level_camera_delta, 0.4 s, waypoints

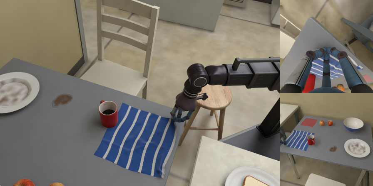R 213 851 644, -13 99 -6, -15 -7 -99, 0, tips 0 -4 148, 3 6 149, -10 6 147. Camera 897, 4 73 68, 100 -5 0

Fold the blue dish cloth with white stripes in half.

R500502501506500486523t500521486i475482479m523486483
